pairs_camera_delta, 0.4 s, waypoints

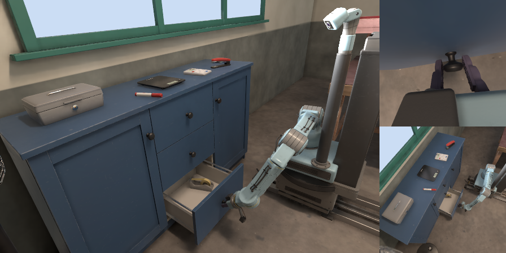R 186 423 1201, -50 44 74, 65 -37 66, 34. Base. Camera 1001, -8 -90 -44

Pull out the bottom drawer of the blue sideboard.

position x=+51 y=+16 z=-41 rotation rx=+0.1 ry=+0.3 rz=-0.3 grip=-34 | base forward=+0 left=+0 turn_left=+0.0
